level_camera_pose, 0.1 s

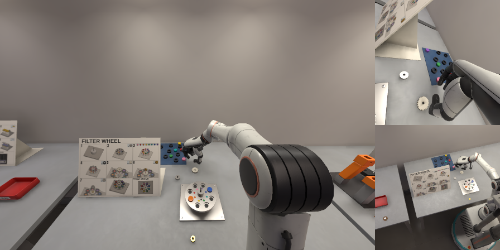R 29 571 599, 2 100 -2, -77 2 64, 17, tips 24 40 155, 24 94 156, 9 62 105, -14 57 93, -31 56 84. Base. Camera 629, 0 47 88, 100 0 0
R507643400502600498423502564017t500500500i500500500m500500500r500500500l500500500 B500500500

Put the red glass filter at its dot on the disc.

R501645412500600500419500559017t500499500i499500501r500500501
